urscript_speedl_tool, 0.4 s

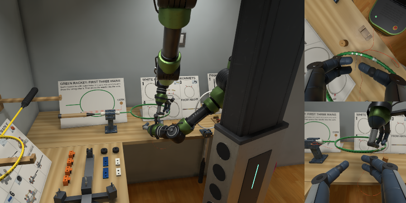R 19 651 1122, -19 24 95, 97 -10 22, 29, tips 0 -24 145, 12 22 146, -12 22 146. L 97 662 1266, 22 96 14, -54 24 -81, 12, tips 0 15 129, 12 -14 130, -12 -14 131. Base. Camera 1561, 1 42 91, 100 -3 0

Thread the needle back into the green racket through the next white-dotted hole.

speedl(in_tool([0.000, 0.000, 0.000, 0.00, 0.00, 0.00]), a=5) # right
rq_move(197) # right
set_thumb([0.000, 0.000, 0.000]) # right
set_index([0.000, 0.000, 0.000]) # right
set_middle([0.000, 0.000, 0.000]) # right
speedl(in_tool([0.002, -0.001, -0.005, 0.00, 0.00, 0.00]), a=5) # left
rq_move(232) # left
set_thumb([0.000, 0.000, 0.000]) # left
set_index([0.000, 0.000, 0.000]) # left
set_middle([0.000, 0.000, 0.000]) # left
set_base([0.000, 0.000, 0.000])
